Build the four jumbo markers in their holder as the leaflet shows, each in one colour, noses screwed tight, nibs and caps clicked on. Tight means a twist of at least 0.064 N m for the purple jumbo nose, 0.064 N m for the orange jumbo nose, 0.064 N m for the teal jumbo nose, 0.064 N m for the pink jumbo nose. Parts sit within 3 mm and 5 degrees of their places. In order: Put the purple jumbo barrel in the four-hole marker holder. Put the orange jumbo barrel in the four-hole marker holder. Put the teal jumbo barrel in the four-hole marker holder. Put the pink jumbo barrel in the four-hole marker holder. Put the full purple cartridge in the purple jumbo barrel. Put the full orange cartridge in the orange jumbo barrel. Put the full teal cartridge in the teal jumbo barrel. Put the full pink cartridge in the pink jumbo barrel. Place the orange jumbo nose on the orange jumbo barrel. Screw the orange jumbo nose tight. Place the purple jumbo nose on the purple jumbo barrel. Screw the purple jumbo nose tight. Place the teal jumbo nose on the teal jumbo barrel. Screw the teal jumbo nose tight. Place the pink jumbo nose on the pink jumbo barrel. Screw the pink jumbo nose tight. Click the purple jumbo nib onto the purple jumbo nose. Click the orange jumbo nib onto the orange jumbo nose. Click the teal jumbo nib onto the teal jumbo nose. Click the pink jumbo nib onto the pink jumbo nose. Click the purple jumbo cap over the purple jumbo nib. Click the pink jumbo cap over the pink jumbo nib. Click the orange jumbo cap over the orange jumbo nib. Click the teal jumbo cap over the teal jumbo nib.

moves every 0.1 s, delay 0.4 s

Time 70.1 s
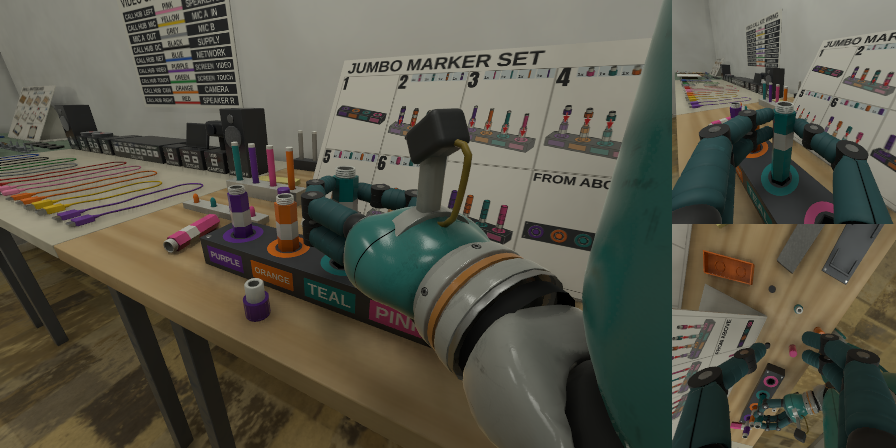C524 R580492293501600500502500400039t500471645i512528646m488528646e604432222 L504522313465497594594499535019t500518645i512482646m488482646e528452278 E540525

hold
L499501501
hold
L500500500
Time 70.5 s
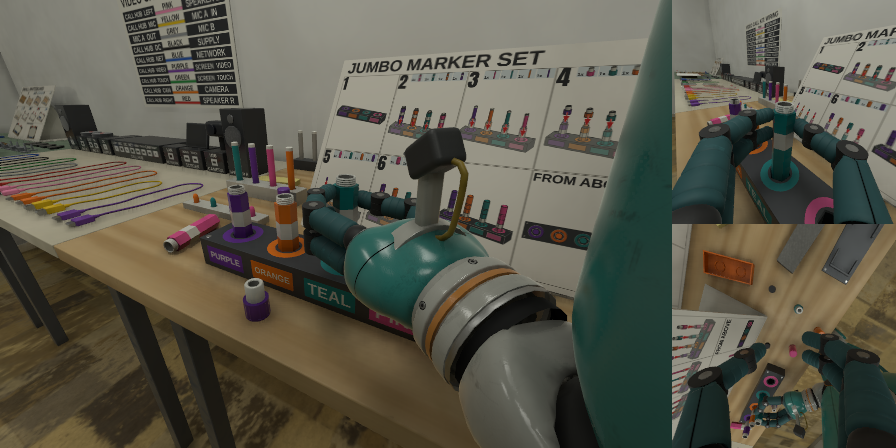C524 R580492293501600500502500400039t500471645i512528646m488528646e604432222 L505525314465497594594499535019t500518645i512482646m488482646e529454278 E540525

hold
L500503500
L500508500
L501511499
L501513499
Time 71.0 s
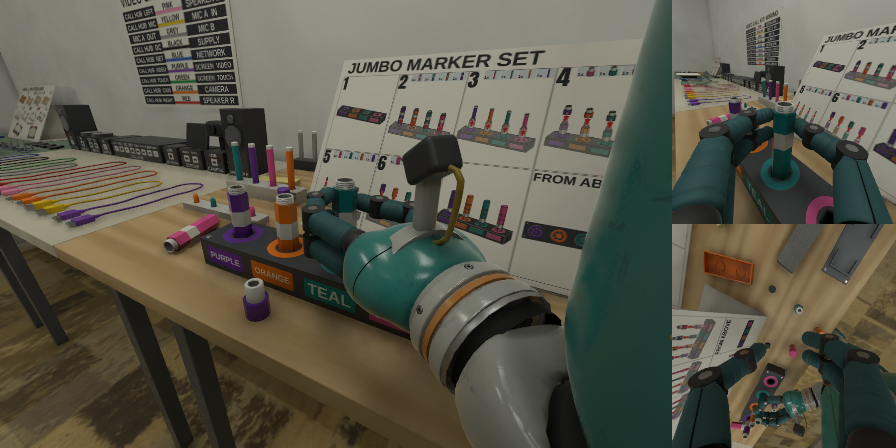C524 R580492293501600500502500400039t500471645i512528646m488528646e604432222 L504525314465497594594499535019t500518645i512482646m488482646e529455278 E540525

L500511500500501500500
L500508501
L500505501
hold
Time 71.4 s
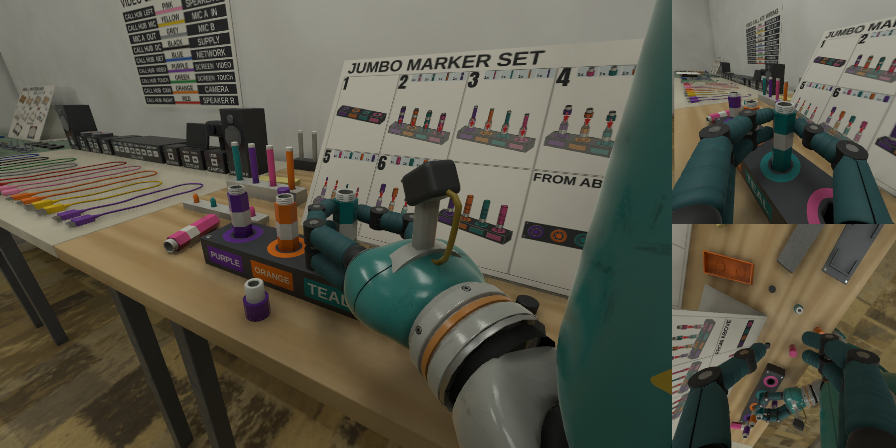C524 R580492293501600500502500400039t500471645i512528646m488528646e604432222 L505529313465497594594499535019t500518645i512482646m488482646e529458278 E540525

Li500508497
hold
hold
L500500499t500496499i500504499m500504499
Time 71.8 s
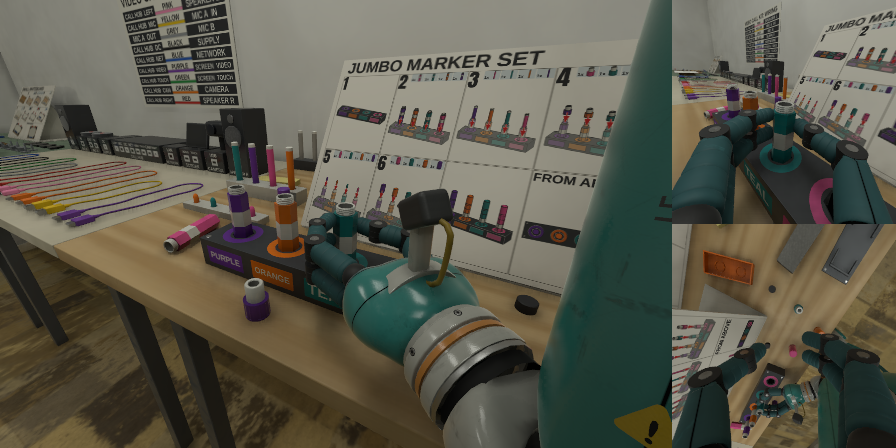C524 R580492293501600500502500400039t500471645i512528646m488528646e604432222 L505532314465497594594499535019t500518645i512482646m488482646e529461278 E540525

L501500498t500499500i500499500m500500501
L503500492t500501500i500498500m500498500
L505499486t500503500i500497500m500497500
L504494486498500496500t500504499i500496500m500496499
L503487490494500490500t500509500i500493500m500493500
L502479495489500482500
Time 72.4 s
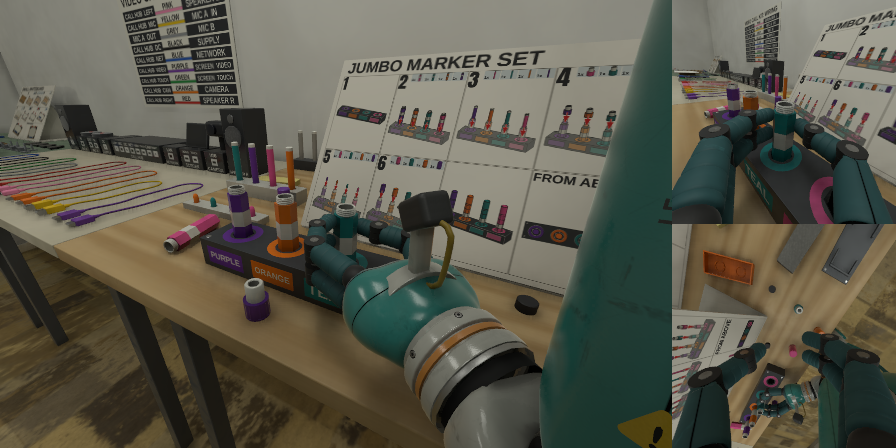C524 R580492293501600500502500400039t500471645i512528646m488528646e604432222 L505532313465497594594499534020t500518645i512481646m488481646e529461277 E540525

L501472500486499476500i500495500
L499465505484497472500t500503500
L498462509482495469500m500499500
L496464515482492470500
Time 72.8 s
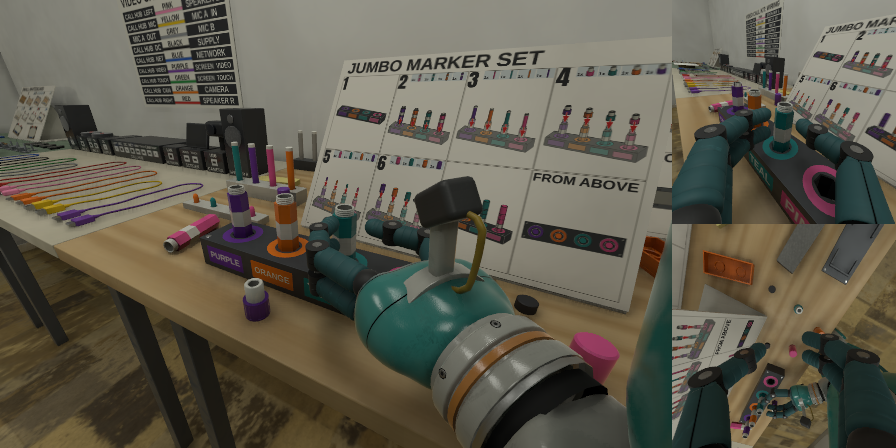C524 R580492293501600500502500400039t500471645i512528646m488528646e604432222 L506529308466504594594494534029t500523645i512477646m488477646e529456276 E540525

L493468520482490471500
L490474525483488473500
L487479529484486474500
L483486531484484475500e401490537
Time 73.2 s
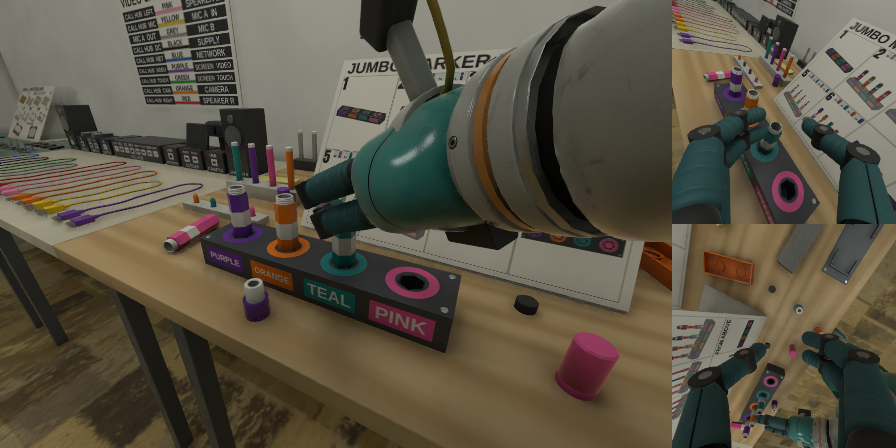C524 R580492293500600500502500400039t500471645i512528646m488528646e604432222 L506516310471539587583465543039t500529645i512472646m488473646e515425288 E540525

L477492533484482477500e400506531
L473498533484480478500e401522526
L469505533483477478500e403536518
L466511531483475480500e411550512
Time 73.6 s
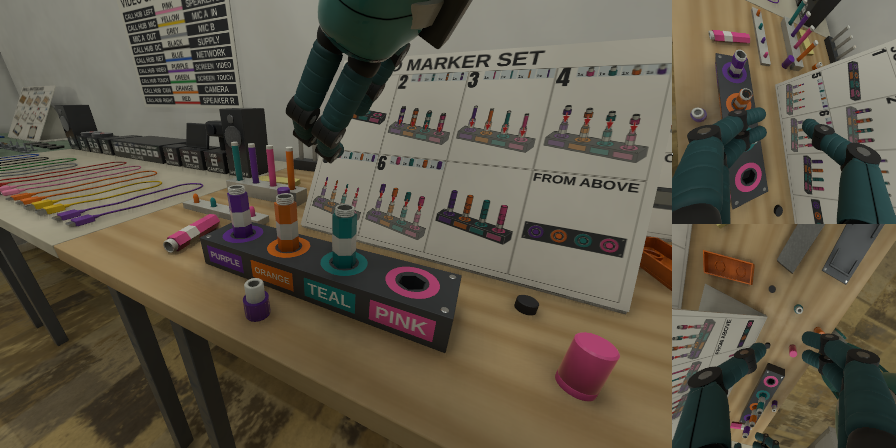C524 R580492293500600500502500400039t500471645i512528646m488528646e604432222 L503505319481570569555449567039t500529645i512472646m488473646e476405307 E540525

L466514527484474483500e421563507
L463516524484473485500e433564497
L458519519484470487500e442556487
L456521514486468489500e453542479
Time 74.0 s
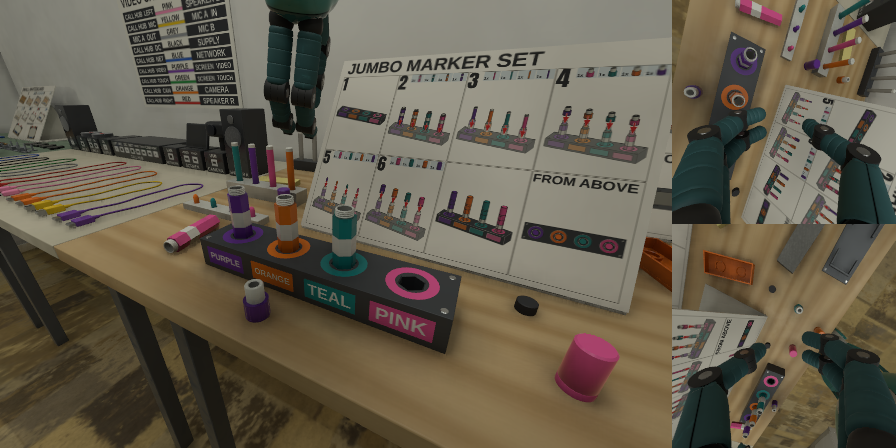C524 R580492293501600500502500400039t500471645i512528646m488528646e604432222 L491504333492590544513457589039t500529645i512472646m488473646e433414318 E540525

L455526509487467491500e464529475
L456528504488467493500e469519474
L455528500489467495500
L458528497490467497500
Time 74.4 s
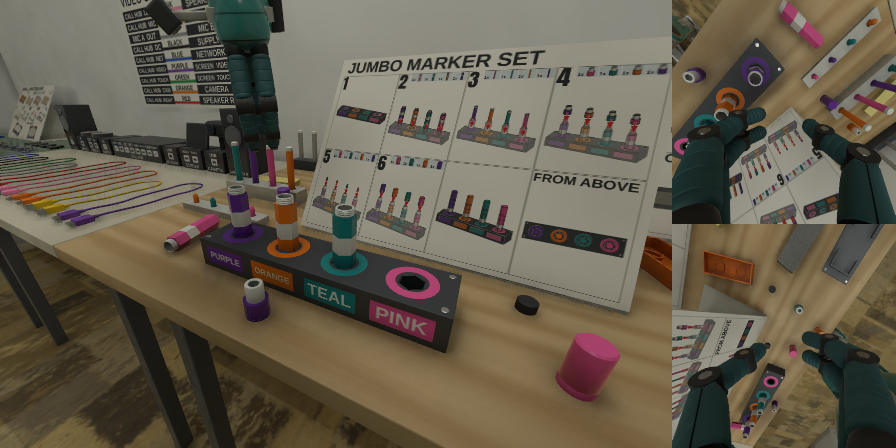C524 R580492293501600500502500400039t500471645i512528646m488528646e604432222 L475511343502598519467483593039t500529645i512472646m488473646e402440317 E540525

L463532495492467498500
L472530495495472499500e493497487
L484523497497481500500e499492496
L495516498498490501500e503494503
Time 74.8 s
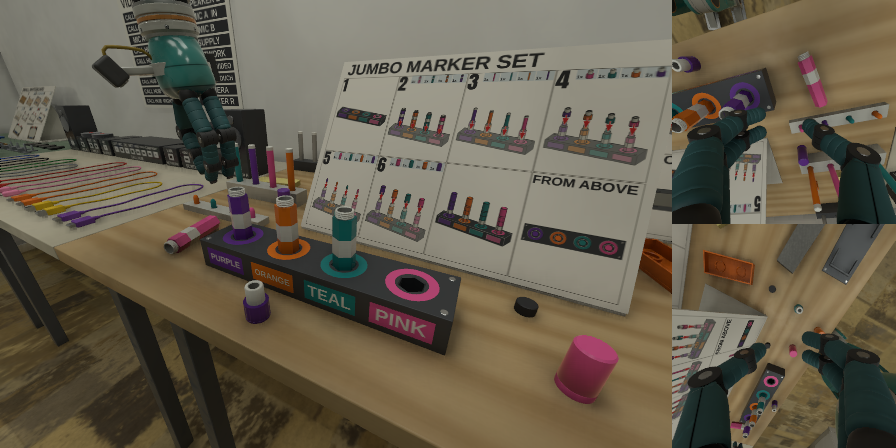C524 R580492293500600500502500400039t500471645i512528646m488528646e604432222 L455524344509600503425505566039t500529645i512472646m488473646e387451305 E540525

L500510500
L499507499500499500500
L500502500
hold
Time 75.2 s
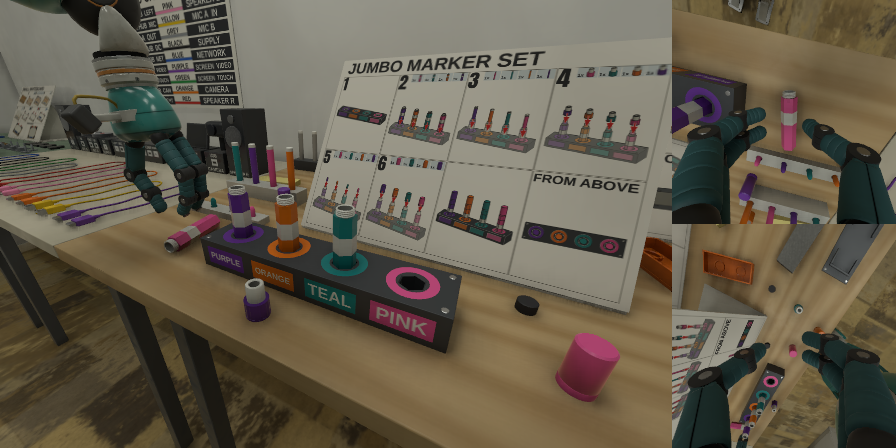C524 R580492293500600500502500400039t500471645i512528646m488528646e604432222 L443536342511599497405511529039t500529645i512472646m488473646e383451299 E540525

hold
hold
hold
L499507501
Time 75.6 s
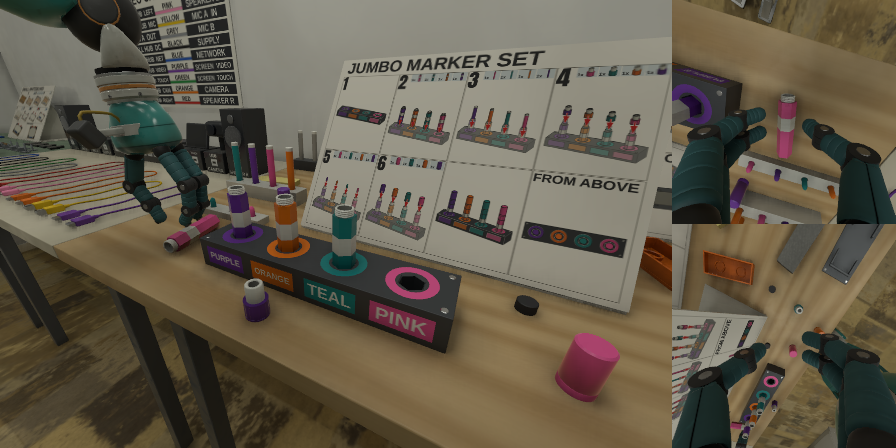C524 R580492293501600500502500400039t500471645i512528646m488528646e604432222 L443539342511599497404511525039t500529645i512472646m488473646e384450300 E540525

L499515502e509492510
L499518501e511492512
L499518499e508497510
L500513500500500500500
L500508500
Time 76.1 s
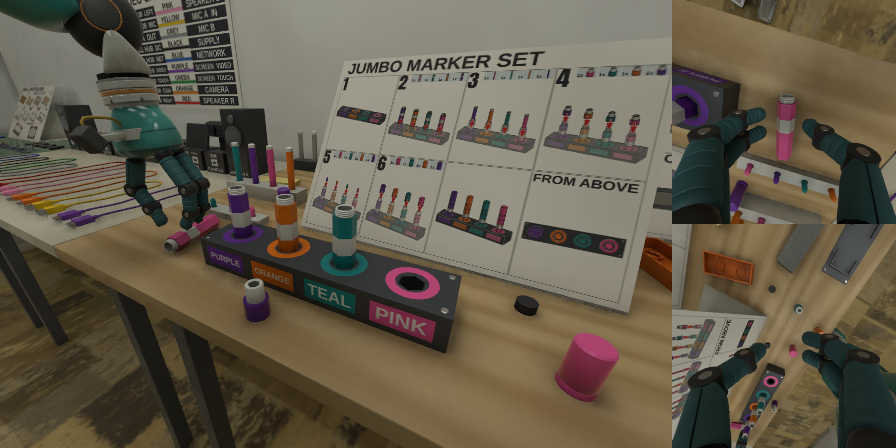C524 R580492293501600500502500400039t500471645i512528646m488528646e604432222 L443541343511599497404511525039t500529645i512472646m488473646e384450301 E540525

hold
L500503499
Lt500501501
hold
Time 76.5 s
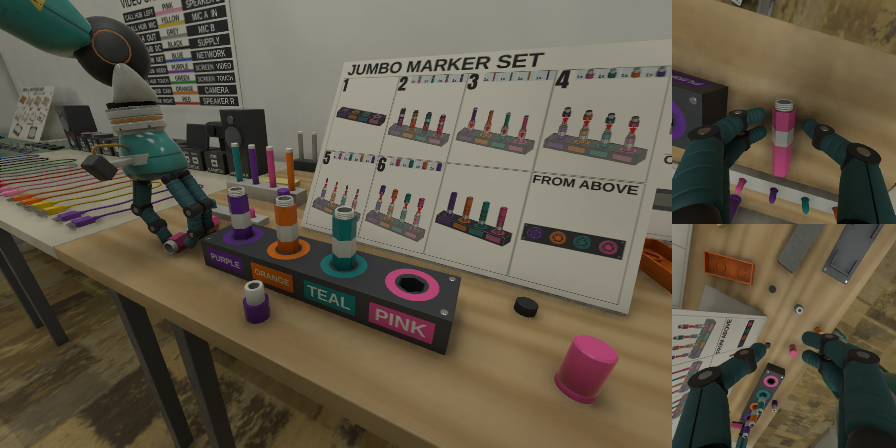C524 R580492293501600500502500400039t500471645i512528646m488528646e604432222 L443548343511599497404511526039t500529645i512472646m488473646e388448305 E540525

hold
Lt500493501i500507501m500508501
Lt500489501i500511501m500511501
Lt500489500i500511500m500512500
Lt500489500i500506500m500506500
Lt500500499m500501500
Lt500496498i500503499m500504498
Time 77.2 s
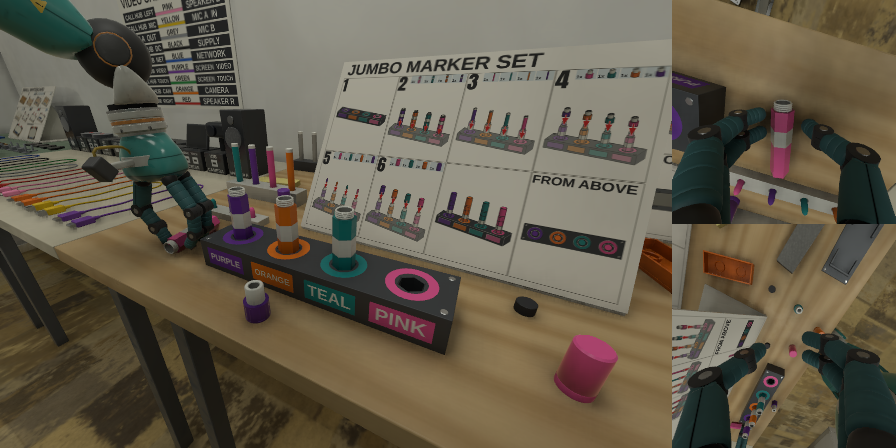C524 R580492293501600500502500400039t500471645i512528646m488528646e604432222 L442548343510599498404510526037t500528645i512473646m488474647e388448306 E540525

Lt500493497i500506498m500507497
Lt500490497i500507497m500509497
L501499499
L501492499
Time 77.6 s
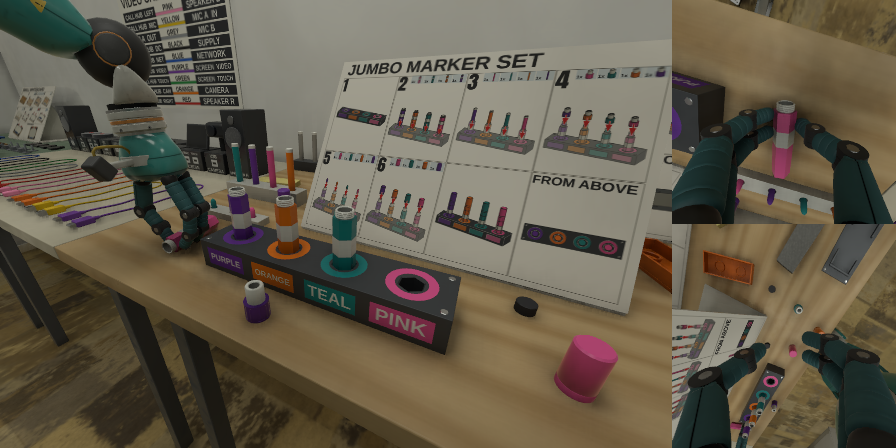C524 R580492293501600500502500400039t500471645i512528646m488528646e604432222 L442548343510599498404510525022t500520646i512481647m488481648e388448306 E540525

L501484501502503500500
L501479501505507502500
L501477500507510503500
L503477501509513504500
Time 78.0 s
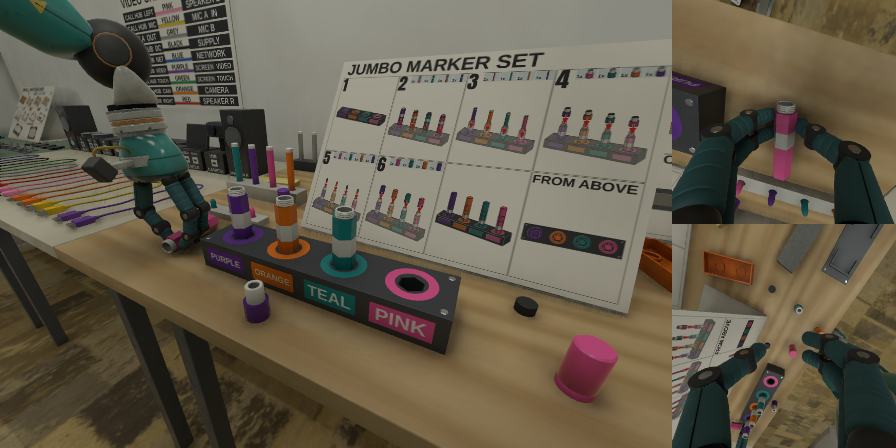C524 R580492293501600500502500400039t500471645i512528646m488528646e604432222 L442548342510599497404511525019t500519645i512483646m488483647e388448306 E540525

L506478502510515504500
L510478502510515505500
L513478503510514506500
L515480505510514506500
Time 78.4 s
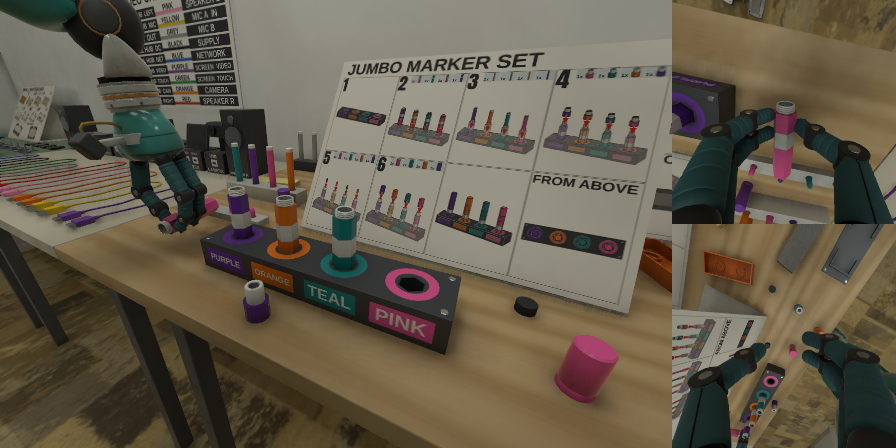C524 R580492293501600500502500400039t500471645i512528646m488528646e604432222 L443540343508600503407507535019t500519645i512483646m488483647e385448301 E540525

L517482506509515507500
L519484505509515507500
L520486504509514508500
L522487503509514508500
